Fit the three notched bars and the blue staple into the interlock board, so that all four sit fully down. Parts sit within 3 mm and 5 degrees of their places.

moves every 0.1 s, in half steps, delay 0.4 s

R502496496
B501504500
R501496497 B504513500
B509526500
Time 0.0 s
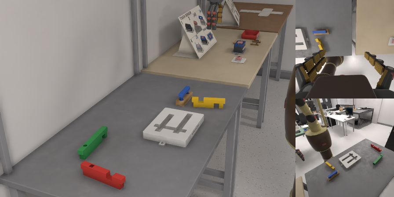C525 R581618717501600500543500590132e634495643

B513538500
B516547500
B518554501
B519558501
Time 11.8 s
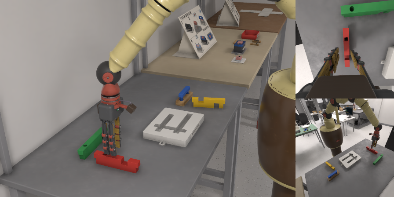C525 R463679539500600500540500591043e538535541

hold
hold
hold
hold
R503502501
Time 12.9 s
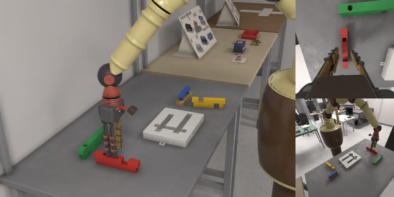C525 R463682540501600500540500591043e538537541

R503512501
hold
hold
hold
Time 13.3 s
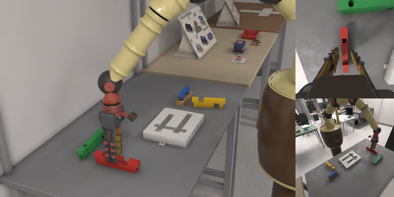C525 R463688540501600500540500591043e536541541

R504496502
hold
hold
hold
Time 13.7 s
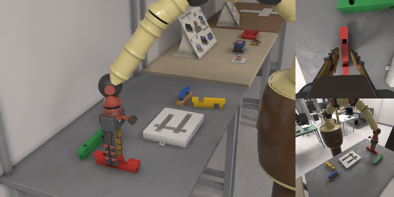C525 R463690539500600500540500591043e536542541

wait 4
R503496501500500500460
R503496501500500500460
R503496501500500500460
hold
hold
R503496501500500500460
hold
hold
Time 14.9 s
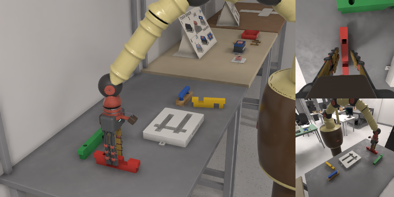C525 R463690540501600500540500591043e536542541

hold
hold
hold
hold
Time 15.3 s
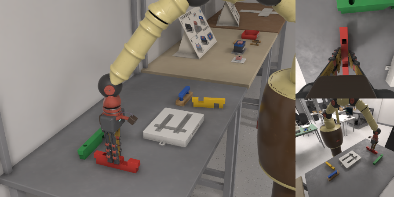C525 R463690540501600500541500591024e536542541

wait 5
R503484501
R503470501
R503452501
R505442504500502500500
R508440509500508500500
R516448518499516498500
